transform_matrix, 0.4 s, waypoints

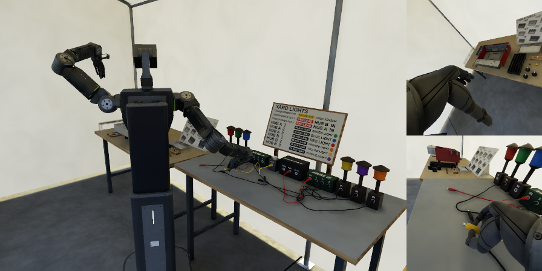R 102 -474 867, 9 50 -86, 98 -19 -1, 3, tips 15 26 90, 15 47 92, 6 38 53, -9 36 47, -18 35 43. L 479 305 1435, 0 0 -100, -100 0 0, 81, tips 13 10 103, 18 -89 104, 3 -90 105, -11 -90 102, -24 -88 86. Base. Camera -1462 -54 1570, 95 -16 -28, -16 -99 0
right matrix: 0.166 0.982 0.089 0.102 0.847 -0.189 0.497 -0.474 0.505 -0.007 -0.863 0.867; gripper: 0.003; thumb: 0.015 0.026 0.090; index: 0.015 0.047 0.092; middle: 0.006 0.038 0.053; ring: -0.009 0.036 0.047; little: -0.018 0.035 0.043
left matrix: 0.001 -1.000 -0.001 0.479 -1.000 -0.001 0.000 0.305 0.000 0.001 -1.000 1.435; gripper: 0.081; thumb: 0.013 0.010 0.103; index: 0.018 -0.089 0.104; middle: 0.003 -0.090 0.105; ring: -0.011 -0.090 0.102; little: -0.024 -0.088 0.086
base: 0.000 0.000 0.000

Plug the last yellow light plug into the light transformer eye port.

right matrix: 0.546 0.778 0.311 0.117 0.672 -0.628 0.393 -0.506 0.501 -0.005 -0.865 0.879; gripper: 0.000; thumb: 0.015 0.033 0.088; index: 0.016 0.041 0.088
left matrix: 0.001 -1.000 0.000 0.478 -1.000 -0.001 0.000 0.305 0.000 0.000 -1.000 1.435
base: 0.000 0.000 0.001
